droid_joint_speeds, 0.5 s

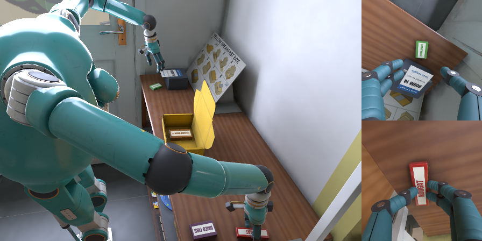R joints 76 60 -95 66 94 -52 -52, 563 -403 786, 17 -5 -98, 26 97 0, 15, tips 0 -16 143, 12 18 146, -12 15 145. L joints 33 96 -40 106 84 -66 -37, 394 497 894, 16 8 -98, -47 88 -1, 69, tips 0 44 145, 12 -42 146, -12 -42 146. Torso joints 486. Base. Camera 188 -774 1533, 23 76 -61, 97 -22 8

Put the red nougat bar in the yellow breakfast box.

[0.34, 0.30, 0.02, 0.44, 0.04, -0.32, 0.14, 1.00, 0.000, -0.003, 0.002, 0.000, 0.000, -0.002, 0.000, 0.002, 0.001, 0.07, 0.01, -0.09, 0.00, 0.01, 0.03, 0.00, 0.45, 0.000, 0.000, 0.000, 0.000, 0.000, 0.000, 0.000, 0.000, 0.000, 0.001, 0.000, 0.000, 0.000]
